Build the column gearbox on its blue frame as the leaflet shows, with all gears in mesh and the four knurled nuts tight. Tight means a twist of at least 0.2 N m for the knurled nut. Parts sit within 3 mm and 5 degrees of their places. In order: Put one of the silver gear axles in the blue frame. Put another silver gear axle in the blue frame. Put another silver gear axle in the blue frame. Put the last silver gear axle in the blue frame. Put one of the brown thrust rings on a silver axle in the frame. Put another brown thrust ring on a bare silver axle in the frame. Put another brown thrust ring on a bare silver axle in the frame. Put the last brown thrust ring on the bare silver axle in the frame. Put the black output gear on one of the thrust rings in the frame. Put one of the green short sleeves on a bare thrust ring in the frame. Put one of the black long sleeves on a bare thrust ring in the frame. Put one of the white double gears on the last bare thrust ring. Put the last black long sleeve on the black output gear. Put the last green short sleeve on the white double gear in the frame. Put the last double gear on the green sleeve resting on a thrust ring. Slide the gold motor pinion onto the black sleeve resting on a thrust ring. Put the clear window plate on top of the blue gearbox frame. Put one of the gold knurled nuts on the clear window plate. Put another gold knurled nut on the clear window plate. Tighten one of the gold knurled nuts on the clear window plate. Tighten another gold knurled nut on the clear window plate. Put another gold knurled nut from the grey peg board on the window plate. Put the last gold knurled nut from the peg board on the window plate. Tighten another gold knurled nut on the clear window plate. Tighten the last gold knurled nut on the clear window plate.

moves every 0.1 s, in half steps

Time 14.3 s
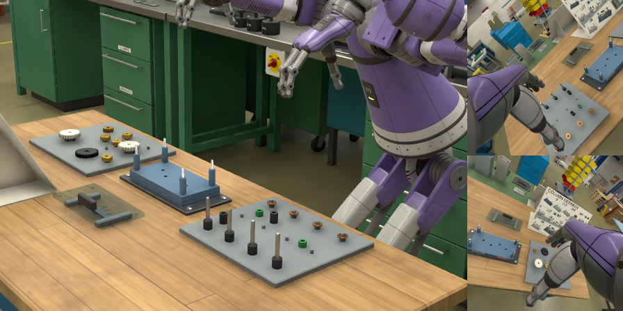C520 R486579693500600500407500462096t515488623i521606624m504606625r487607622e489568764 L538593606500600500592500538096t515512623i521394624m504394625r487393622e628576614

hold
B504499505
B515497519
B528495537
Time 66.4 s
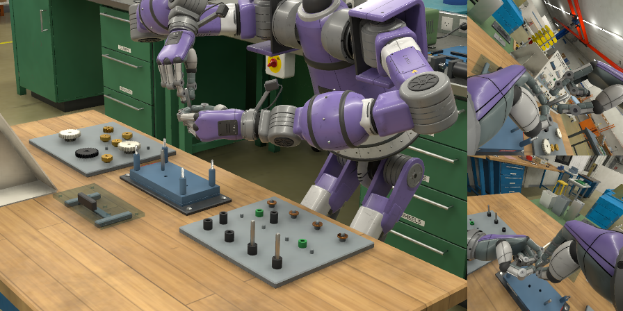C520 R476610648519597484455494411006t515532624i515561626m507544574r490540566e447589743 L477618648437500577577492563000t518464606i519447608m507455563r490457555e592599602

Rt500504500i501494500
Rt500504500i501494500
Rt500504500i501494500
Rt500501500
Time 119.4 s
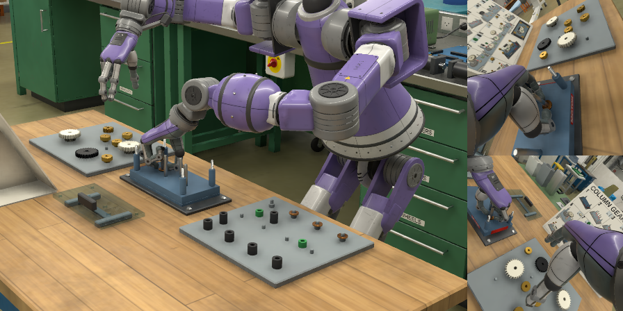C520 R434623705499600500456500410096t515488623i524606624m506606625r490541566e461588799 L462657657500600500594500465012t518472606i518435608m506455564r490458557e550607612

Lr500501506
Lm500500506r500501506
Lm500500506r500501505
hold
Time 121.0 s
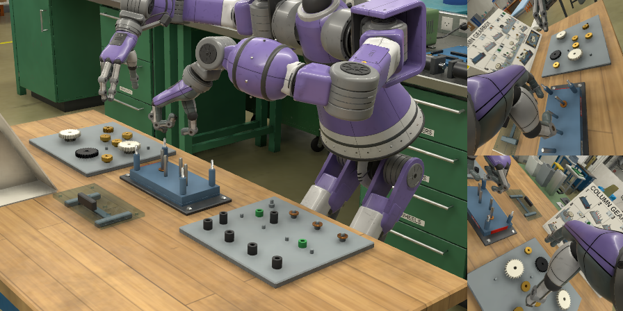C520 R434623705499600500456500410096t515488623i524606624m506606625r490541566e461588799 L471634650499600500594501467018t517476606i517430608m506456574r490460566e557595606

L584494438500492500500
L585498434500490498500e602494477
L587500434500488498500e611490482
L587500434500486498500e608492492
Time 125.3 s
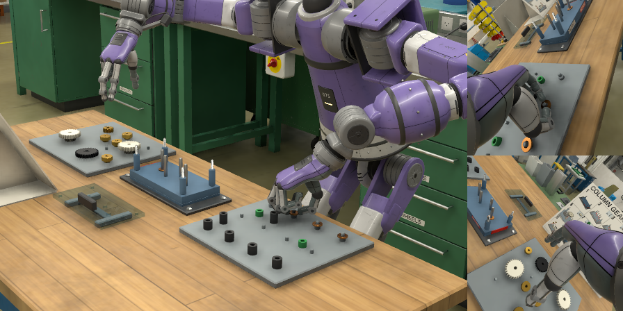C520 R434623705499600500456500410096t515488623i524606624m506606625r490541566e461588799 L532660604500600501600500499006t518468606i518439608m507456569r490460561e626591612

hold
Lt499498499m500500497r500499497
hold
L500496500
L500486500
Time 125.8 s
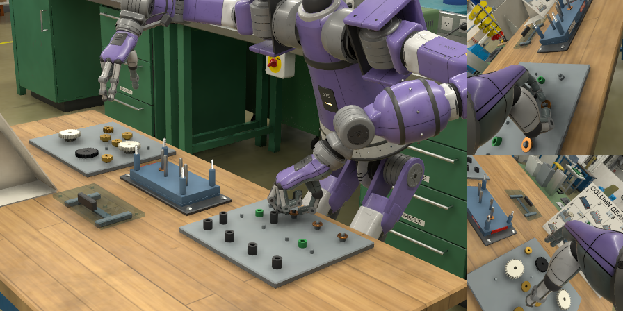C520 R434623705499600500456500410096t515488623i524606624m506606625r490541566e461588799 L532660605500600501600500499006t518468607i518439608m507456566r490459558e626591612

L500470500
L500454502t500497498m500499499r500499499
L498442502
L492432505m500499498
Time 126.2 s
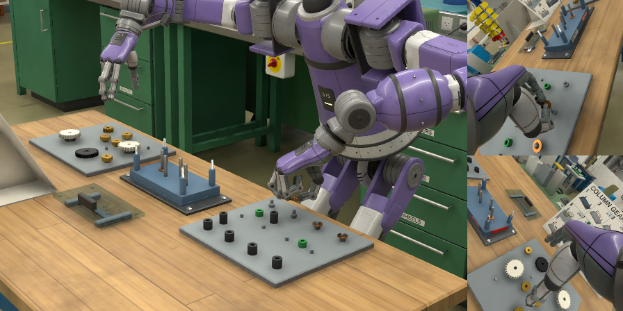C520 R434623705499600500456500410096t515488623i524606624m506606625r490541566e461588799 L532651605500600500600500499006t517469607i518440607m507455565r490458557e628589613

L477430515500496498500
L457432527500492498500m500500498r500499499
L434444541500490500500e446510468
L417460553500488500500e421512460
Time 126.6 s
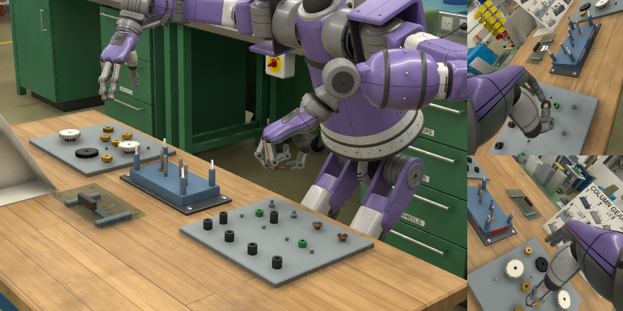C520 R434623705499600500456500410096t515488623i524606624m506606625r490541566e461588799 L525638609500600500600500503006t517469607i519440607m507455563r490457556e621590610

L406476561500484500500e397512457
Re500496500 L404490561500480500500
L404496563500478500500
L402498563500478500500
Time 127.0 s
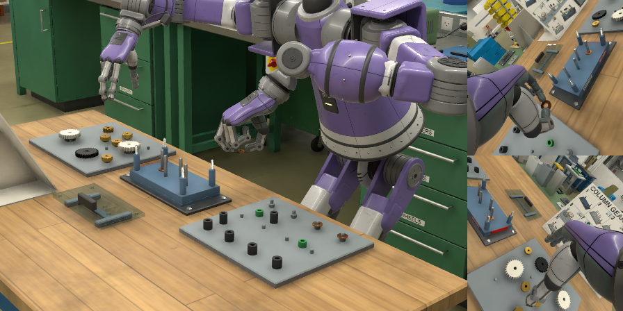C520 R434623705499600500456500410096t515488623i524606624m506606625r490541566e461588799 L505633621501600500599499516006t517469607i519440607m507455563r490457556e597592602

L404502563500478500500
L403500565498478502500
L403502565498480502500
L404506563500484500500
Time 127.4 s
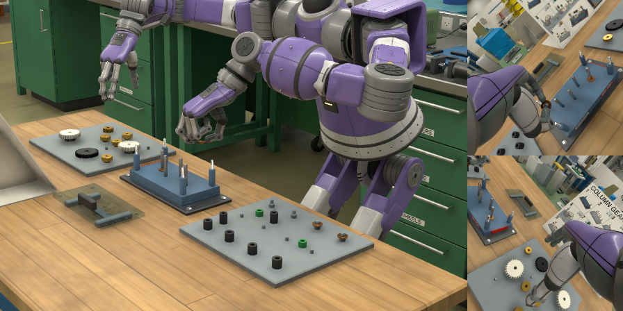C520 R434623705499600500456500410096t515488623i524606624m506606625r490541566e461588799 L482634637500600500594500533006t517469607i519440607m507455563r490457556e568595603

L412512558500486500500
L427520548500490500500
L447524534500494502500
L472524517500496502500
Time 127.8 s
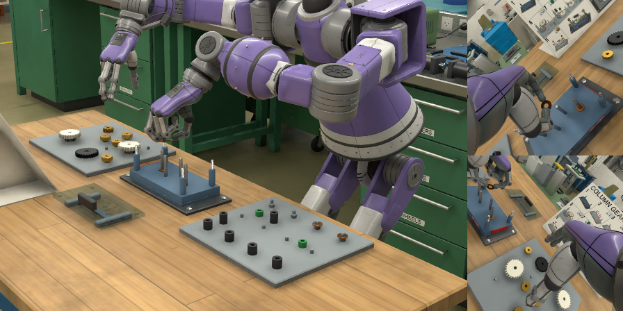C520 R434623705499600500456500410096t515488623i524606624m506606625r490541566e461588799 L467637646501600500592499540006t517469607i519440607m507455563r490457556e548598611

L490518505
L498510502
hold
hold
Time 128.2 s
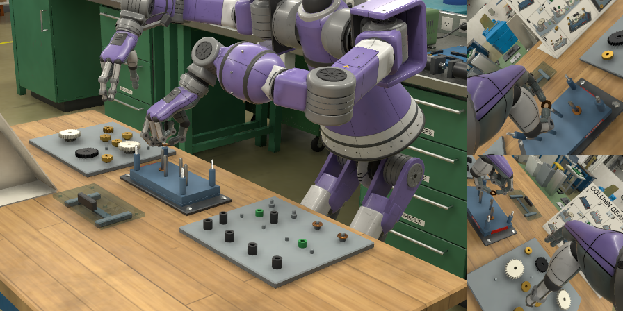C520 R434623705499600500456500410096t515488623i524606624m506606625r490541566e461588799 L465640648500600500591500541006t517469607i519440607m507455563r490457556e547599612

hold
Lt500496497i500504499
hold
L500502500
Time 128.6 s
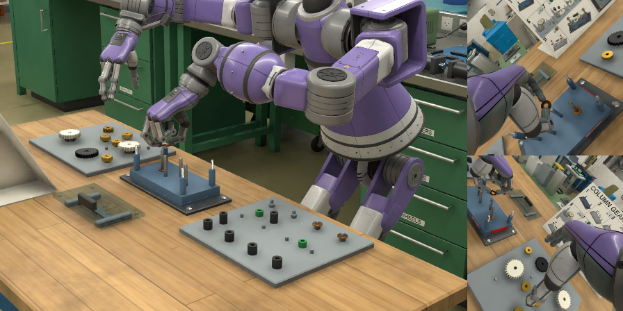C520 R434623705499600500456500410096t515488623i524606624m506606625r490541566e461588799 L465640648500600500591500541006t517468607i518439608m507455563r490457556e547599612

L500504500e498494500
L500510498
L500518498
L500524498
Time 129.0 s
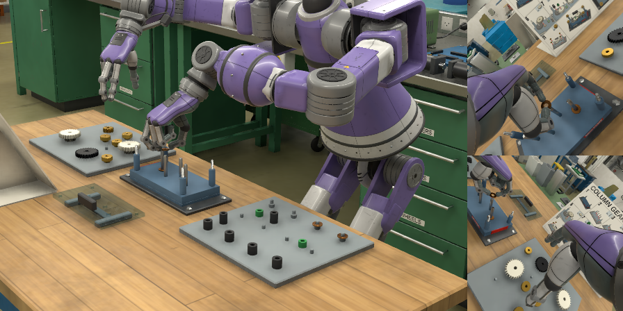C520 R434623705499600500456500410096t515488623i524606624m506606625r490541566e461588799 L465643648500600500591499541006t517468607i518439608m507455563r490457556e547600611

L500526500
L500526500
L500526500
L500526500
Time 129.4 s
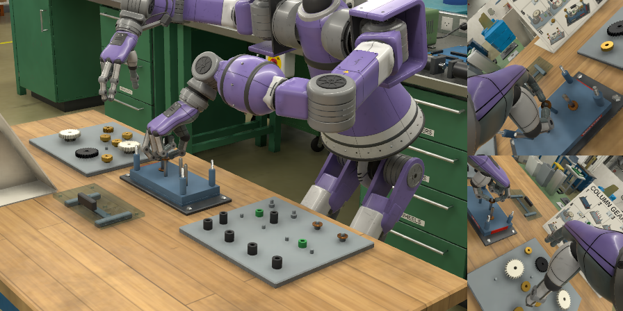C520 R434623705499600500456500410096t515488623i524606624m506606625r490541566e461588799 L465647647500600500591499541006t517468607i518439608m507455563r490457556e548603612

L500526500
L500526500
L498524500
L500522500
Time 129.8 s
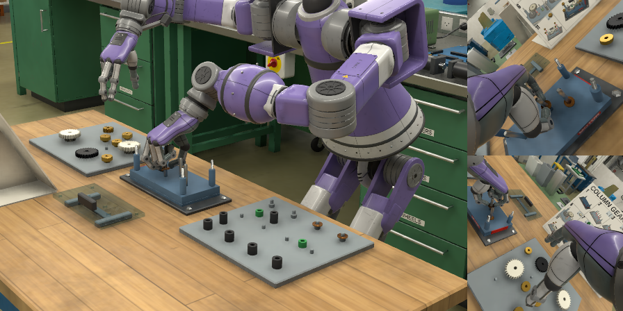C520 R434623705499600500456500410096t515488623i524606624m506606625r490541566e461588799 L465653647500600500591499541006t517468607i518439608m507455563r490457556e548606612

L500524500
L500520498
L498512498e498500500
L498508498e498496500
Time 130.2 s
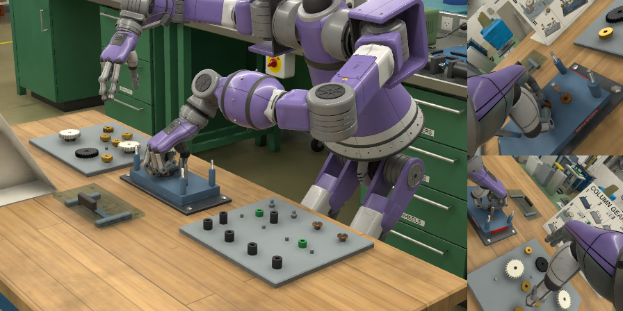C520 R434623705499600500456500410096t515488623i524606624m506606625r490541566e461588799 L465657647500600500591499541006t517468607i518439608m507455563r490457556e549608613

hold
hold
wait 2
Lt500498499i500503499
L500498498t500499500i500501500
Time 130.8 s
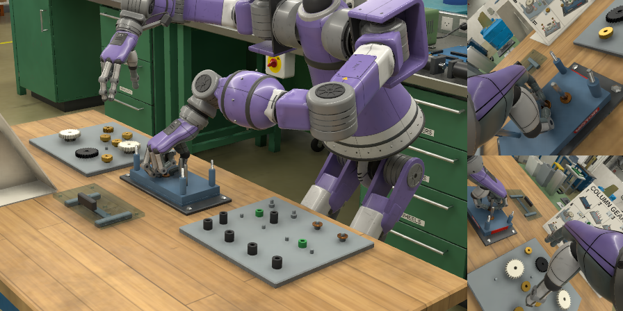C520 R434623705499600500456500410096t515488623i524606624m506606625r490541566e461588799 L465657647500600500591500541006t517468607i518439608m507455563r490457556e549607613

Lt500501500i500499500
L498498500t500502500i500498500
Lt500503500i500497500
Lt500503500i500497500
